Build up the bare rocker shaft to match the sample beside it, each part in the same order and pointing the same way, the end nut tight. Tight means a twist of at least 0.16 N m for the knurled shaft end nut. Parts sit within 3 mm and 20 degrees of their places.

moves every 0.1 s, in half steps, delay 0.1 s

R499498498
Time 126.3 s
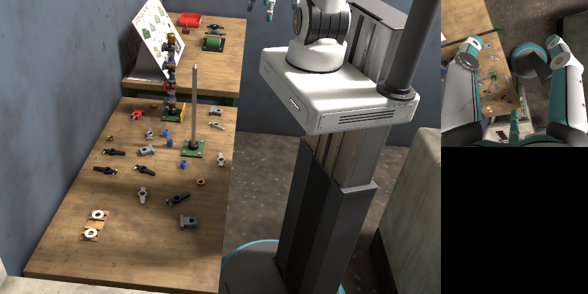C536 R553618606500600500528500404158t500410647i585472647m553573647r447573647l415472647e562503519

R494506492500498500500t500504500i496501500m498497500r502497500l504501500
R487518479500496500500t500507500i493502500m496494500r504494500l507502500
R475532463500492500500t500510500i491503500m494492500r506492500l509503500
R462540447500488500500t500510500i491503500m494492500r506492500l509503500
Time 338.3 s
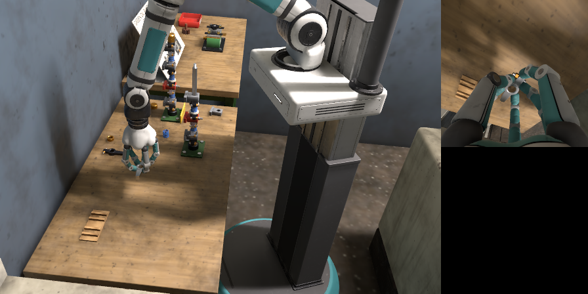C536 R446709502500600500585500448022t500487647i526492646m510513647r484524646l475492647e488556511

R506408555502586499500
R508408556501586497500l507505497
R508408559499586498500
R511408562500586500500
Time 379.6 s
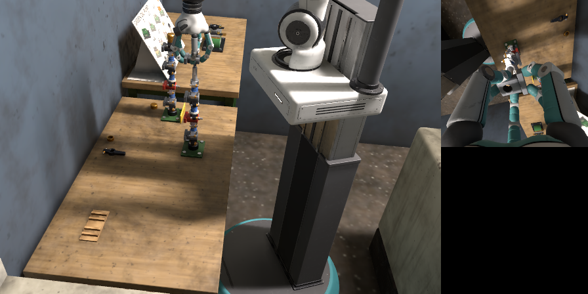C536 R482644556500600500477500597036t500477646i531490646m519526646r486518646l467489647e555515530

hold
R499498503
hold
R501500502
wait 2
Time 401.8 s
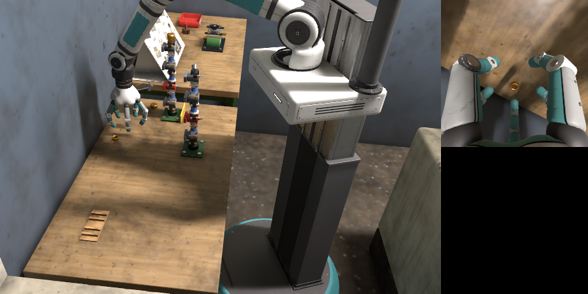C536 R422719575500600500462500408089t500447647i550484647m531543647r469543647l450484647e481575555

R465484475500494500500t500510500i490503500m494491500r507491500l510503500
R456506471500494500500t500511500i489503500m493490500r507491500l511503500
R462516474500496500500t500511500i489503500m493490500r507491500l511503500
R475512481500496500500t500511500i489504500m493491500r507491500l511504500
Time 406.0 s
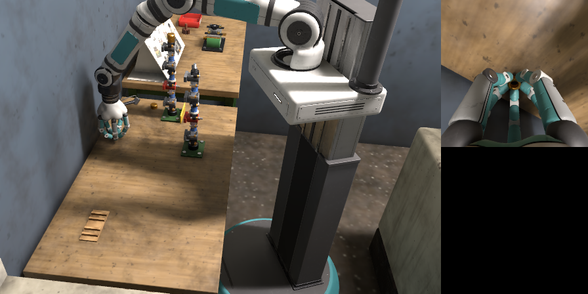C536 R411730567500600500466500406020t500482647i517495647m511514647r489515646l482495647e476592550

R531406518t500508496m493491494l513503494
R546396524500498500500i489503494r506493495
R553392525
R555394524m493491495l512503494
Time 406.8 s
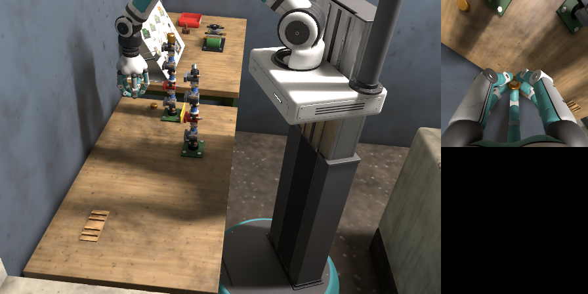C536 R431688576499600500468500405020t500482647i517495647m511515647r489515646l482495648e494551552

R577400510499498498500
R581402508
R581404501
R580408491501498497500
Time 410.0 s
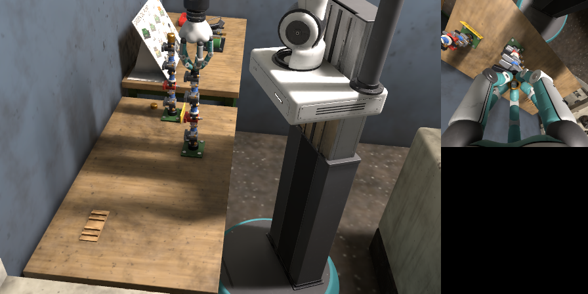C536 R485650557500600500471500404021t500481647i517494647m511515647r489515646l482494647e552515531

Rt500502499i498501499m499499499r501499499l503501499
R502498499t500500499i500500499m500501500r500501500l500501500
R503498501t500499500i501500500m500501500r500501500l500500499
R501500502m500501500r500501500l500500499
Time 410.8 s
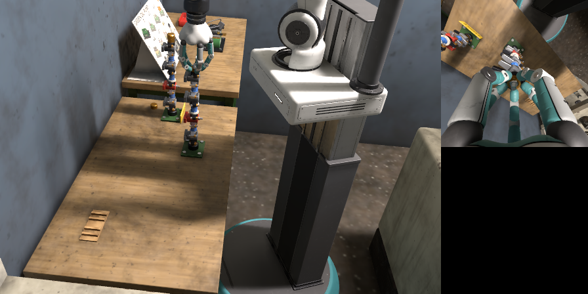C536 R485652556500600500471500404028t500478647i520493647m513517648r487518647l479493647e551515532

Rl494498499
Rt500497500i504499500r498503501l497499500
R501496502m501501500
R503486501
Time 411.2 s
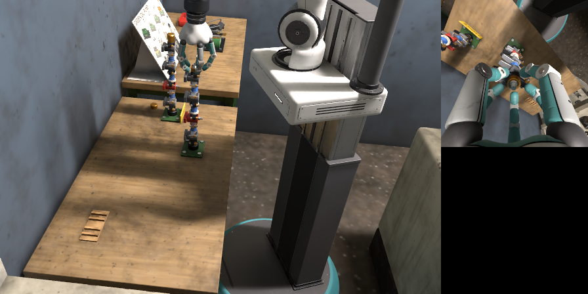C536 R485652556500600500471500404042t500471647i528491647m517523647r482524647l472491646e551515531

R501474502
R498460501
R487452505500504500500
R458454515501510497500
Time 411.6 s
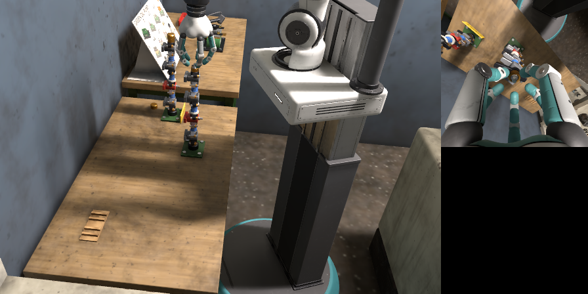C536 R485645557500600500471500404042t500471646i528491647m517523647r482524647l472491646e555515530

R428462525501524497500
R405474539504546496500
R397486550505564493500
R400502560508574494500
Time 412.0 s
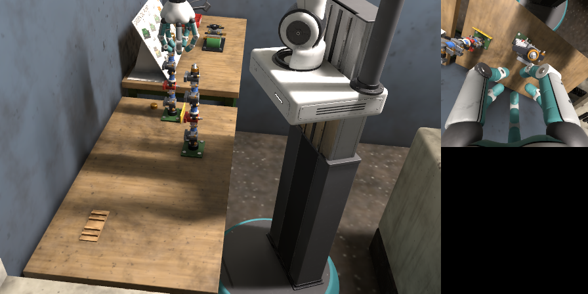C536 R469638563503600502447503415042t500471646i528491647m517523647r482524647l472491646e547516533

R407516568511580495500
R415528572513584495500
R425540574514584497500
R437552575517584498500
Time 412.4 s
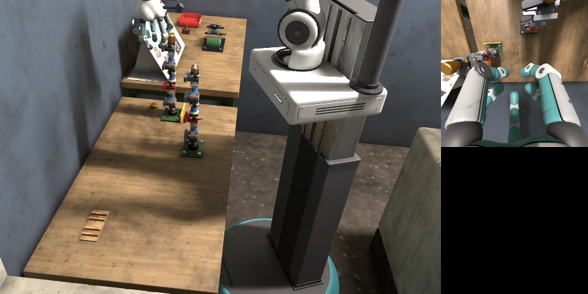C536 R449642578511599506409512461042t500471646i528491647m517523647r482524647l472491646e525524542

R449560575518582500500
R458570577521582501500
R466576574521582503500
R473580565521578503500
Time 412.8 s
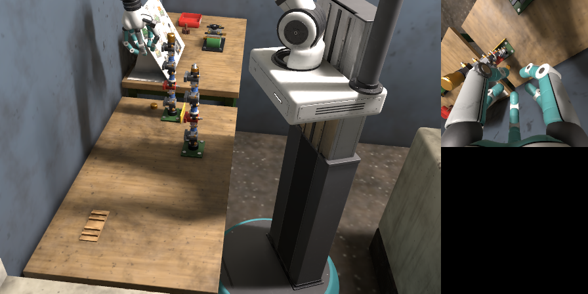C536 R437656595518598511404515524042t500471646i528491647m517523647r482524647l472491646e506538552

R482582556521572503500
R490582550522570504500
R496580549522568504500
R498580546522566504500
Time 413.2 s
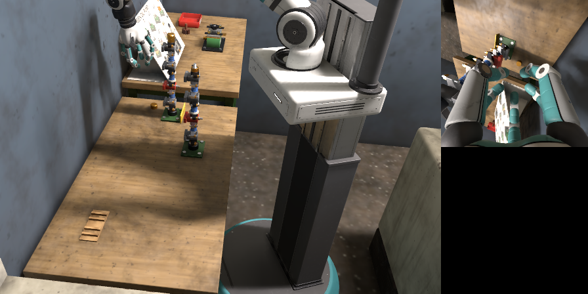C536 R433675607524596514432506573042t500471646i528491647m517523647r482524647l472491646e495554560

R498580541523564506500
R498578535525560505500
R500578531523558506500
R505576527523556506500
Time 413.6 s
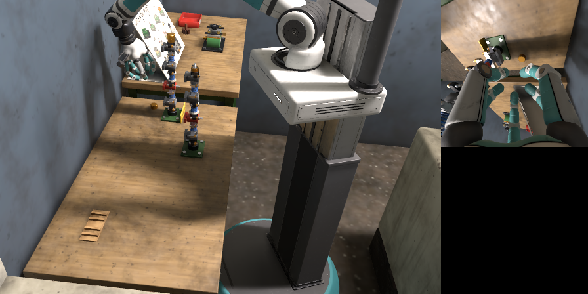C536 R432693617529594518473490596042t500471646i528491647m517523647r482524647l472491646e488571566

R507572523523552506500
R507566519522548507500
R508560512519542506500
R508552507516536505500
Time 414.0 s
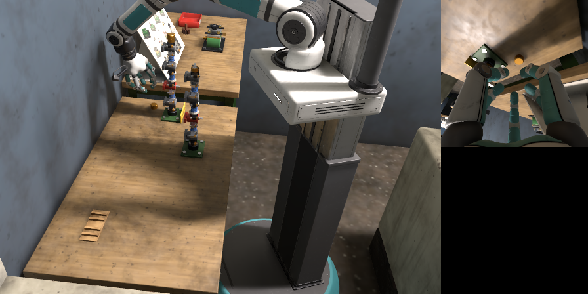C536 R433708622533592521512474596042t500471646i528491647m517523647r482524647l472491646e484587569

R508544503515530503500
R508534503513524503500
R505522502509516504500
R504508503
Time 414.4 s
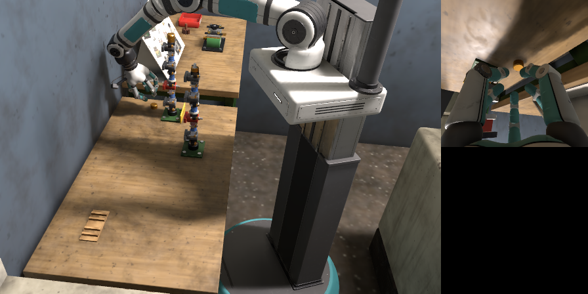C536 R435718623536591523532465588042t500471646i528491647m517523647r482524647l472491646e483598570

hold
R504498498500500500500
hold
R503502501
R508516507
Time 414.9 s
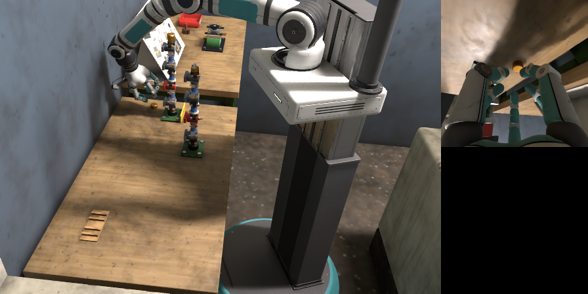C536 R435719623535591523534465587042t500471646i528491647m517523647r482524647l472491646e483599570

R513530512
R513536513
R512534514
R514532513
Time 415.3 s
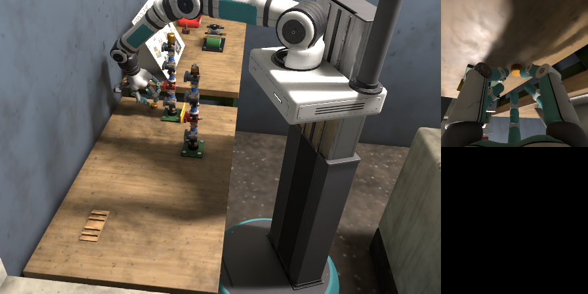C536 R437724626536591523534465587042t500471646i528491647m517523647r482524647l472491646e484604572

R513526512
R508518507
R504512504
R504504503
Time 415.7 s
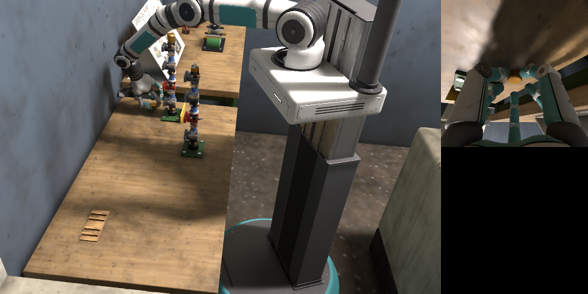C536 R439731628536591523534465587042t500471646i528491647m517523647r482524647l472491646e485610573

hold
R502498499
hold
hold
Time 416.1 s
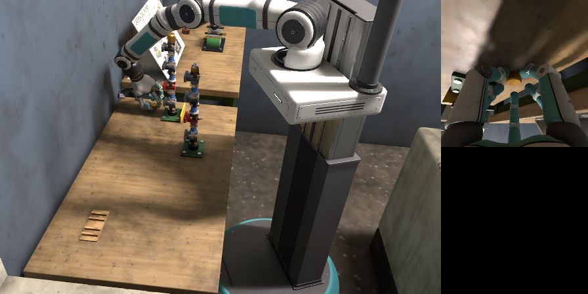C536 R439732629535591523534465587042t500471646i528491647m517523647r482524647l472491646e485611573

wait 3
R504496498
R504496496
hold
hold
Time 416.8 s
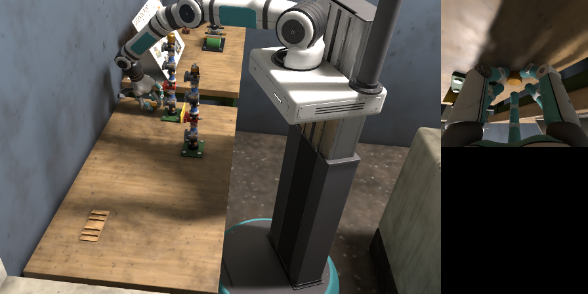C536 R439732628535591523534465587042t500471646i528491647m517523647r482524647l472491646e485611573

hold
R502498499t500502500i497501500m498498500r502497500l502501500
R502500499t500505500i495501500m497496500r504495500l505502500
R502502499m497496500
R504502498t500505500i495502500m497496500r504495499l505501500
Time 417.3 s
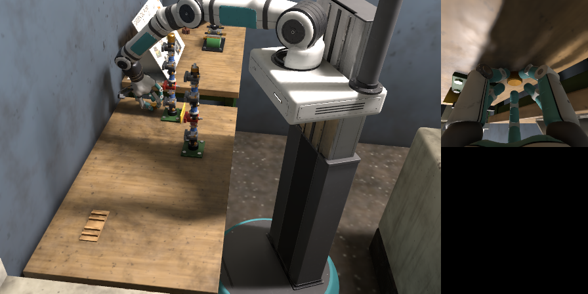C536 R439732628535591523534465587035t500474646i525492647m515521647r485521647l475492647e485611573

Rt500505500i495502500m497496500r504495499l505501500
R504500498t500504500i495502500m497496500l505501500
Rt500499500i500500499m497496500r503496500l505502500
Rm500499500l505502500
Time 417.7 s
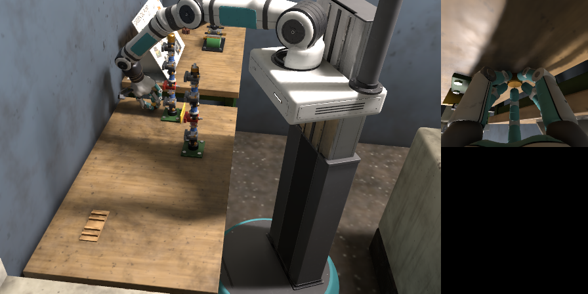C536 R439732628535591523534465587025t500479647i521494647m512517647r489515646l480493647e485611573

Rr503496500l500500499
Rt500501499i497500499m498496498r501499499l503501498
Rt500505498i493502497m494492496r503495496l508503496
Rt500506498i491502497m493491496r504494496l509503496
Rm494492496r504495497
R501500493i493502497
R499498489
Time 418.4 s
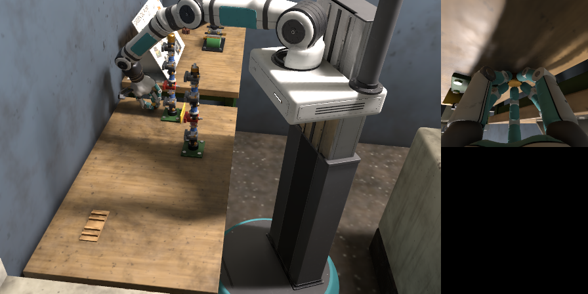C536 R439732628535591523534464587021t500479646i520494646m511516647r491512646l482494646e485612573

R496498479
R494498471
R493498463
R492498457m496492495
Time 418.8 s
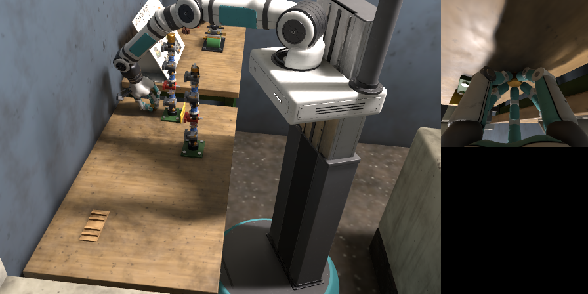C536 R438732625536591523534464587020t500480646i519494646m511516647r491513646l482494646e484610571

R492498453i494503497m496492496r502496498
R493498447t500502499i495502498m497494497r501498499l506501498
R493498445t500503499r501497499
R493498445
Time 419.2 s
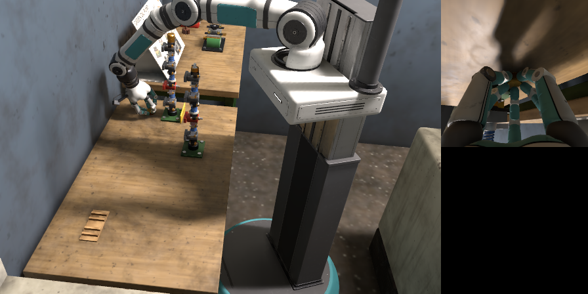C536 R436732615536591523534464587020t500479646i520494646m511515647r491513646l482494646e481607567

R494498445t500503499m497495497r501498499l506501497
R495500446t500503498i494503497m496494496r501497498l507501496
R496500448t500504498m496493496l508501496
R501500453t500503499m496494497l507500497
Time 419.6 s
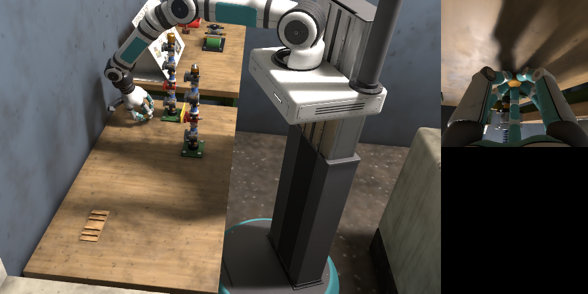C536 R434732603535591523534464587020t500480646i520494646m511516647r491513646l482494646e479603561

R500500460t500503498m496493496
R501500470t500504498i493503496m495492496r502496498l508501496
R503500479
R504500487t500503499i494502497m497494497r502497498l506501497
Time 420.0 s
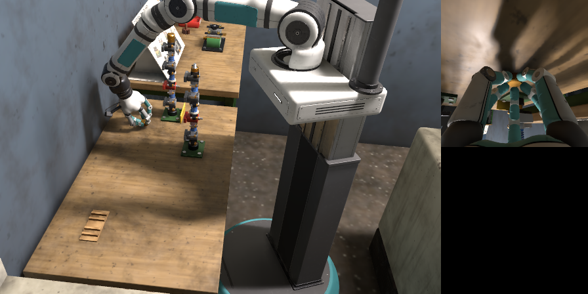C536 R433732594535591523534464587020t500480646i520494646m511516647r491513645l482494646e477601557

R504500494t500501499i498501499m499498499r501499499l502500499
R504498498t500499500i501500500m500501500r499500500l499500500
Rr499501500
Rt500499500i501500500m501500500l499499500
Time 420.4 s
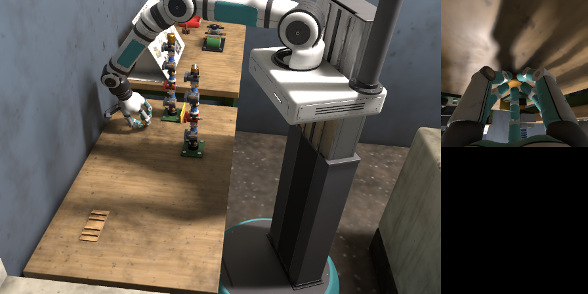C536 R433732592535591523534464587022t500479646i520494646m512517647r491513645l482495646e477600556

Rt500498500i501500500m501500500r499502500l499499500
Rt500497500i503499500m502502499r498503500l497498500
Rt500493500i506498500m505507499r494508500l491497500
Rt500491500i508497500m507509499r493510501l490497500
R502498499t500494500m505506500r494508501
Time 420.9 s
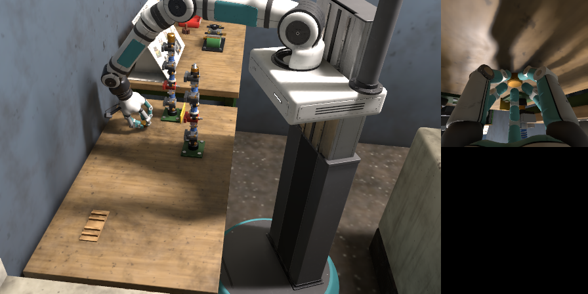C536 R434732592535591523534465587030t500475646i524493646m514519646r488517645l478493646e477600556

Rt500495501r496505501
Rt500496502
hold
R502498499t500496502
R502496499498500501500t500495502
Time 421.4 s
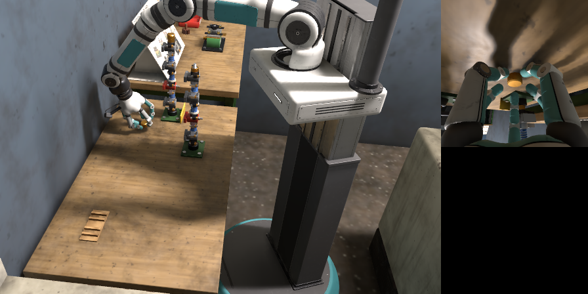C536 R434732592535591523534465587044t500471645i530491646m518525646r482525646l470491646e477600556

R505496502494500510500t500495502
R506498504489500519500
R506502504485500523500t500496502
R505504502482500527500
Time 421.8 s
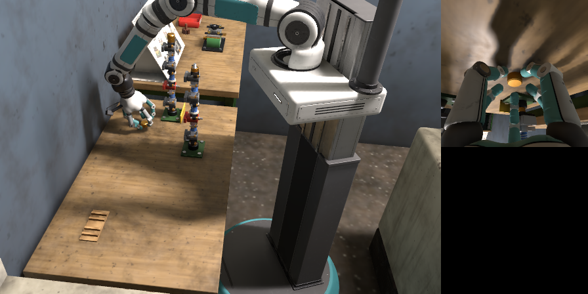C536 R434732593529594519536471588046t500468647i530491646m518525646r482525646l470491646e478595558

R506506504480500528500
R505506502482500527500
R505504502485500523500t500498500
R505502502488500520500
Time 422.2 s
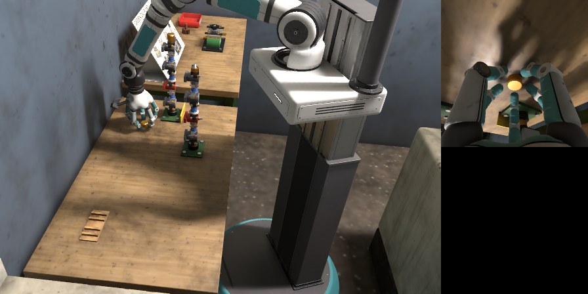C536 R434733593509599506540491591047t500467647i530491646m519525646r482525646l470491646e482588564

R503500501493500513500t500501499
Rt500503499
hold
hold
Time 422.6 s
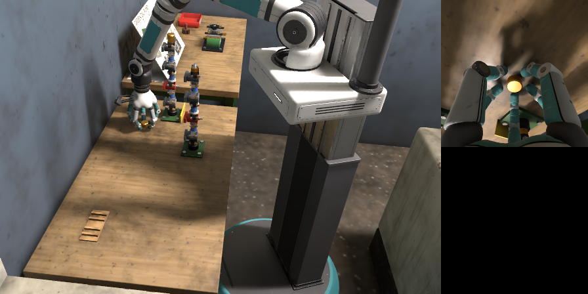C536 R434734593500600500541500591046t500468647i530491646m519525646r482525646l470491646e484586568

Rt500503500i497501500m498498500r502497500l503501500
R503496501t500505500i496501500m498497500r503496500l504501500
Rt500505500i496501500m498497500l504501500
Rt500505500i496501500m498497500r503496500l505501500
Rt500505500i496501500m498497500r503496500l505501500
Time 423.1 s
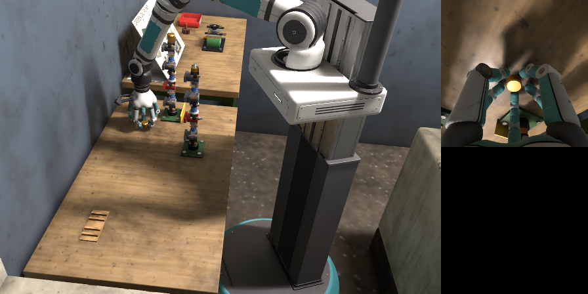C536 R434734593500600500541500591039t500473647i527492646m517523646r484522647l473492646e484586568

Rt500505500i496501500m497497500r503496500l505501500
Rt500505500i496501500m497497500r503496500l505502500
Rt500505500i496501500m497497500r503496500l505502500
Rt500500499i496501500m498497500r500499500l502501500
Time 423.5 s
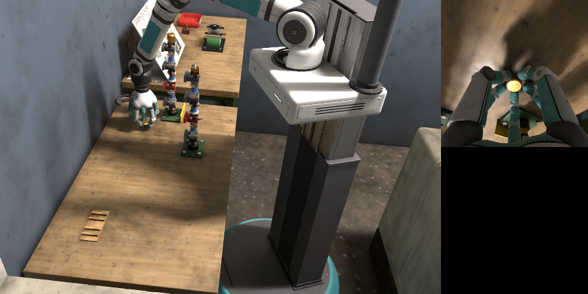C536 R434734593500600500541500591029t500478647i522493646m514519646r487518647l479493647e484586568

Rt500499499i495502500m498496500r500500499l500500499
Rt500503499i499501500m500499500r502497499l503501499
Rt500508498i494502496m496495497r506492496l509503496
Rt500511496i490503494m494491494r508488494l514504494
Rl512504494
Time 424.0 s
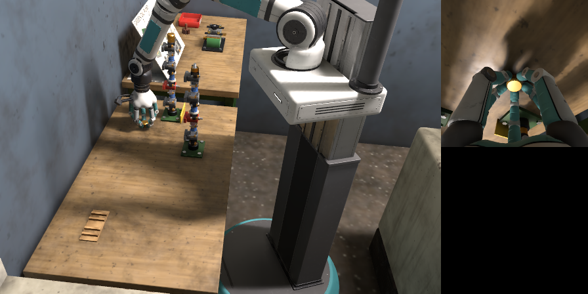C536 R434734593500600500541500591026t500479647i520494647m513517647r488518647l480494647e484585568

Ri490503495
hold
Rm493493495
R502494499
